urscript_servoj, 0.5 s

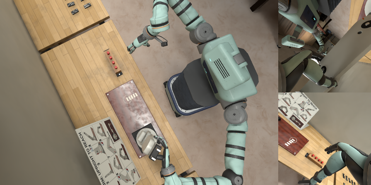R joints 106 93 -48 123 -124 113 -158, 463 -251 1096, 0 0 -100, 100 0 0, 81, tips 13 -10 103, 18 89 104, 3 90 105. L joints 78 85 -49 87 -21 78 -13, 571 219 1112, 63 -78 0, 78 63 0, 66, tips 13 -1 105, 17 -79 106, 3 -79 105. Torso joints 141. Base. Camera 591 94 2055, -5 -14 -99, -94 34 0
servoj([1.8481, 1.6209, -0.8306, 2.1546, -2.1588, 1.9658, -2.7638]) # right
rq_move(0) # right
set_thumb([0.013, -0.010, 0.103]) # right
set_index([0.018, 0.089, 0.104]) # right
set_middle([0.003, 0.090, 0.105]) # right
servoj([1.3558, 1.4815, -0.8623, 1.5264, -0.3674, 1.3628, -0.2254]) # left
rq_move(46) # left
set_thumb([0.013, -0.001, 0.105]) # left
set_index([0.017, -0.079, 0.106]) # left
set_middle([0.003, -0.079, 0.105]) # left
set_torso([0.141])
set_base([0.000, 0.000, 0.0000])

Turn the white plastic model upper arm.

servoj([1.8460, 1.6242, -0.8291, 2.1560, -2.1562, 1.9630, -2.7635]) # right
servoj([1.3116, 1.5555, -0.8371, 1.6561, -0.2668, 1.1419, -0.1599]) # left
rq_move(94) # left
set_thumb([0.015, -0.037, 0.099]) # left
set_index([0.017, -0.055, 0.105]) # left
set_middle([0.003, -0.067, 0.104]) # left
set_base([0.000, 0.000, -0.0002])
